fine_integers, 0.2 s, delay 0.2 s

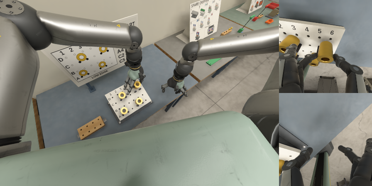R 399 -286 942, 0 0 -100, -33 -95 0, 70, tips 0 -45 145, 23 102 129, 0 43 146, -23 102 129. L 472 -70 990, -6 -4 -100, 44 -90 1, 37, tips 0 28 144, 23 -82 144, 0 -27 146, -23 -88 141. Base. Camera 120 -16 1510, 48 -9 -87, -20 -98 0
39862,-28572,94171,30965,-5184,7,6984,0,-4468,14454,2303,10236,12919,0,4287,14613,-2303,10225,12933,47221,-6986,99047,30400,6963,-1046,3657,0,2767,14440,2303,-8200,14384,0,-2660,14634,-2303,-8755,14100,0,0,0

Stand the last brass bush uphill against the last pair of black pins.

39854,-28583,94170,30955,-5187,-2,7077,0,-4504,14454,2303,10228,12928,0,4322,14615,-2303,10301,12845,47483,-6759,98055,30326,6930,-970,2206,0,-174,13266,2303,-8167,14401,0,1850,12331,-2303,-8914,14027,-5,5,-1
